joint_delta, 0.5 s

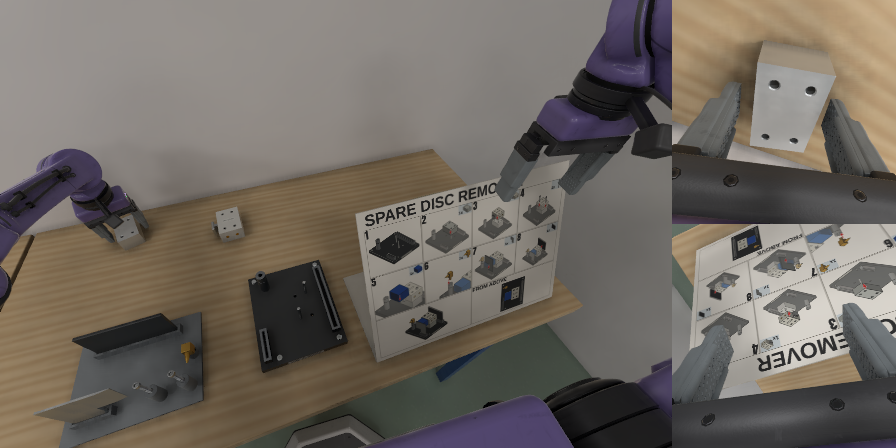R joints 170 81 47 115 10 -164 116, 353 -383 303, 0 0 -100, 10 99 0, 94. L joints 102 23 33 36 -22 -75 43, 700 387 28, 16 7 -99, -38 92 0, 70. Torso joints 715. Base. Camera 126 -19 578, 63 -16 -76, -24 -97 0

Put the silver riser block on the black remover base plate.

L493498499496500506497460 B500500500
